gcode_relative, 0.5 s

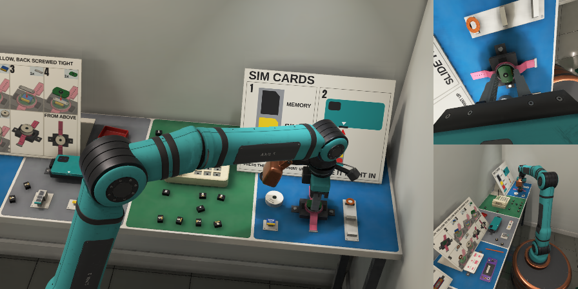R 654 -418 45, 0 0 -100, -91 -41 0, 34. Camera -457 -722 1312, 63 35 -69, 50 -86 2

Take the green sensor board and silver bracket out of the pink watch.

G91 G1 X0.1 Y0.0 Z-2.9
